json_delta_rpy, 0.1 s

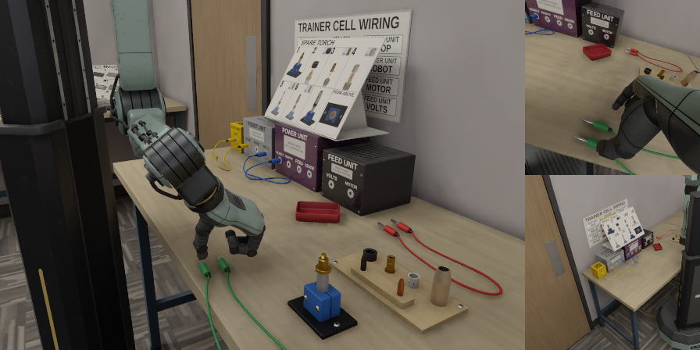R 274 -127 52, -26 26 -93, 87 48 -11, 47, tips 19 11 148, 20 101 149, 8 52 89, -13 48 80. Base. Camera 424 -795 430, -11 94 -32, 99 11 -1

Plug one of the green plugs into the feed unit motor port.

{"arm": {"position": {"x": 4.1, "y": 5.8, "z": -2.3}, "rotation": {"roll": 1.2, "pitch": -2.4, "yaw": 0.0}}}
